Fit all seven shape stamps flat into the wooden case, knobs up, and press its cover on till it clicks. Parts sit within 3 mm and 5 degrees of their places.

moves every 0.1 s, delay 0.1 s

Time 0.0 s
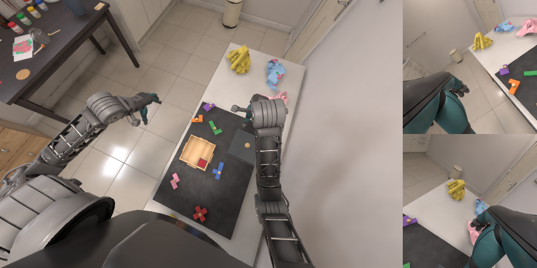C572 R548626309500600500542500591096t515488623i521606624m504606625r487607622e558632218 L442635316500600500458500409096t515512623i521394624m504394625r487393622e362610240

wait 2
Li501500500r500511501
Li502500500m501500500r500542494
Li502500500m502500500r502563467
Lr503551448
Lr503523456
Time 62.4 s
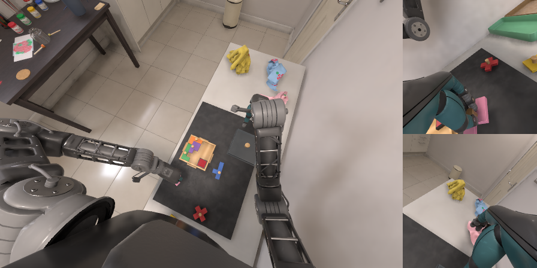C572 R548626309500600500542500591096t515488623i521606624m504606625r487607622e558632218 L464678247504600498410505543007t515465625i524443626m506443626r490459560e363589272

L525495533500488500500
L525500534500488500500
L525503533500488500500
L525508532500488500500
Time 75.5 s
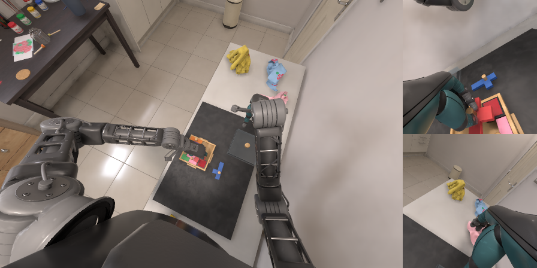C572 R548626309500600500542500591096t515488623i521606624m504606625r487607622e558632218 L493678275505600499402505521006t515463625i524442625m506441625r490458557e381607281

L500520505500493500500
L501517501500496500500
L501512501
L500508500501499500500
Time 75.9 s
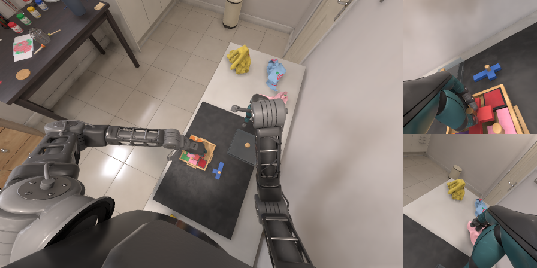C572 R548626309500600500542500591096t515488623i521606624m504606625r487607622e558632218 L493686277505600499401505513006t515463625i524442625m506441625r490458557e382609279

hold
L500501499
hold
hold
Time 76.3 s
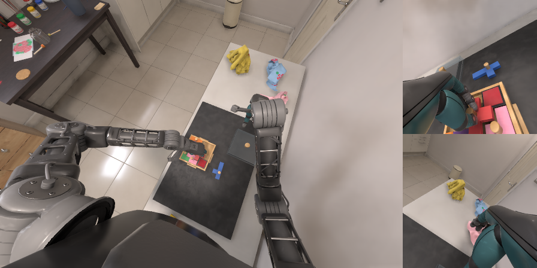C572 R548626309500600500542500591096t515488623i521606624m504606625r487607622e558632218 L493687277505600500401505512006t515463625i524442625m506441625r490458557e382610279

hold
hold
L500500500499499500500
L500500499499497500500
L500501499500497500500
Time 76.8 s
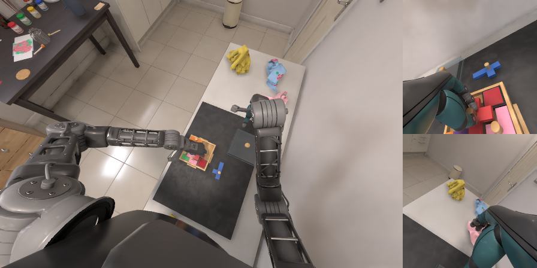C572 R548626309500600500542500591096t515488623i521606624m504606625r487607622e558632218 L493687277505600499401505511006t515463625i524442625m506441625r490458557e382610279

L500502499500498500500
L500503500
L500503500
L500503499
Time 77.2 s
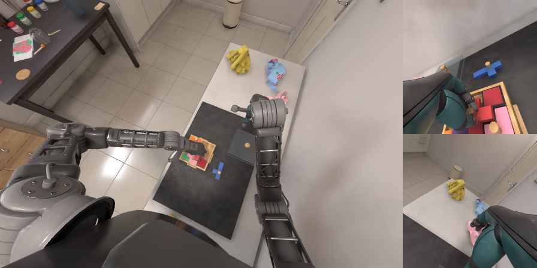C572 R548626309500600500542500591096t515488623i521606624m504606625r487607622e558632218 L493688277505600499401505509006t515463625i524442625m506441625r490458557e382611278

L500503499
L500503500
L500503501
L500503501
